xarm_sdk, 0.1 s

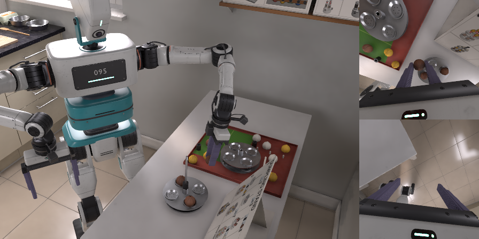R 408 -251 938, 0 0 -100, 1 -100 0, 128. L 476 317 911, -4 -13 -99, 96 -27 -1, 39. Base. Camera 1292 -236 1758, -74 37 -56, 44 90 2
right.set_servo_cartesian([408.5, -251.0, 938.4, 180.0, 0.1, 0.5])
right.set_gripper_position(850)
left.set_servo_cartesian([475.6, 316.7, 910.5, -179.6, 7.7, 74.2])
left.set_gripper_position(256)
base.move(0.0, 0.0, 0.0)

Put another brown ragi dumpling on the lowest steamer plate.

right.set_servo_cartesian([408.9, -251.2, 938.4, 180.0, 0.1, 0.5])
left.set_servo_cartesian([498.2, 275.7, 898.5, -179.9, 8.1, 77.6])
left.set_gripper_position(249)
base.move(-0.2, 0.0, 0.0)
